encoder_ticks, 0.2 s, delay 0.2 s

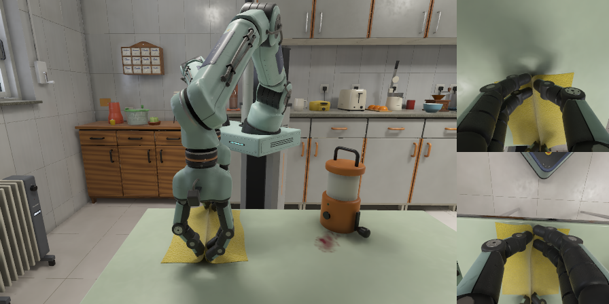R joints -45 89 12 40 -50 81 -97, 516 354 35, -1 1 -100, -70 71 1, 0, tips 0 -11 178, 15 9 179, -15 10 179. L joints 17 51 -14 71 -27 59 100, 657 501 34, -1 1 -100, 70 -72 -1, 1, tips 0 12 177, 15 -12 178, -15 -11 179. Torso joints 480. Camera 928 851 345, -67 -70 -25, -72 69 0
1530,3058,2180,2508,1484,2970,948,0,0,-11,178,15,9,179,-15,10,179,2236,2631,1894,2860,1746,2720,3191,1,0,12,177,15,-12,178,-15,-11,179,480

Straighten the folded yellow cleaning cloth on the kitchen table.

1536,2979,2176,2558,1484,3008,925,0,0,-3,175,15,3,176,-15,4,177,2192,2588,1880,2844,1728,2802,3177,0,0,6,175,15,-8,177,-15,-6,177,480
